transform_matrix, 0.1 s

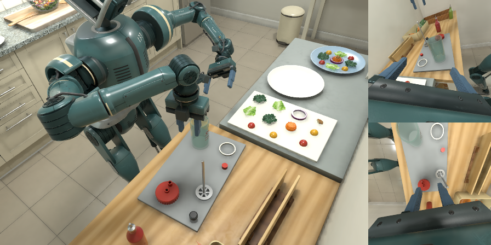R 462 -145 1130, 0 0 -100, 98 19 0, 41. L 374 189 1022, 30 -90 -33, -85 -9 -52, 110. Base. Camera 791 -590 1715, -43 56 -71, 83 55 -7
right matrix: -0.185 0.983 0.000 0.462 0.983 0.185 0.002 -0.145 0.002 0.001 -1.000 1.130; gripper: 0.041
left matrix: -0.434 -0.850 0.300 0.374 -0.435 -0.094 -0.896 0.189 0.789 -0.519 -0.329 1.022; gripper: 0.110
base: 0.000 0.000 0.000

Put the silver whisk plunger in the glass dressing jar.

right matrix: -0.081 0.997 0.001 0.474 0.997 0.081 0.001 -0.152 0.001 0.001 -1.000 1.122
left matrix: -0.363 -0.872 0.329 0.371 -0.380 -0.184 -0.907 0.176 0.851 -0.454 -0.264 1.008
